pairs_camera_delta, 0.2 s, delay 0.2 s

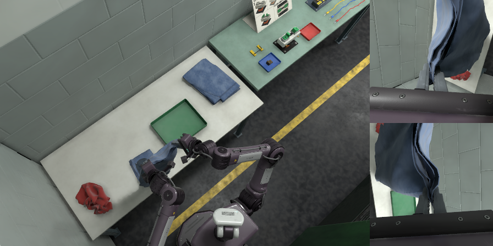R -45 98 1456, -67 -6 74, -45 -76 -47, 7. L -175 191 1411, -37 -26 89, 46 78 42, 7. Base. Camera 2206, 1 -36 -93

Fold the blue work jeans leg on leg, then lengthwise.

R: position x=+1 y=+8 z=+18 rotation rx=+0.4 ry=-0.2 rz=+0.1 grip=-1 | L: position x=+0 y=+7 z=+16 rotation rx=+0.6 ry=-0.4 rz=+0.1 grip=-2 | base forward=+0 left=+0 turn_left=+0.0
